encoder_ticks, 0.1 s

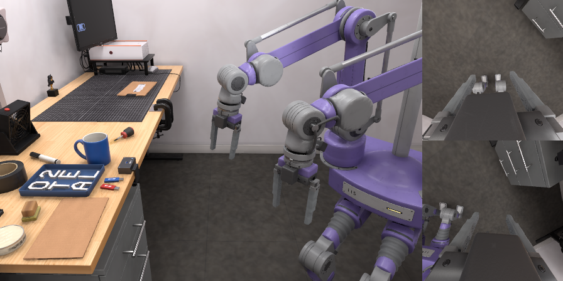R joints 22 1 98 -3 75 -29, 373 -363 328, 2 -14 -99, 15 -98 14, 64. L joints -27 18 96 -5 79 27, 440 -58 304, 0 0 -100, 0 -100 0, 80. Torso joints 130. Camera 1007 260 801, -61 -65 -44, -73 69 -1
2294,2058,3166,2019,2902,1717,64,1743,2251,3145,1987,2952,2359,80,130

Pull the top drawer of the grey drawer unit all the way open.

2253,2134,3217,1958,2863,1707,59,1743,2251,3145,1987,2952,2359,80,130
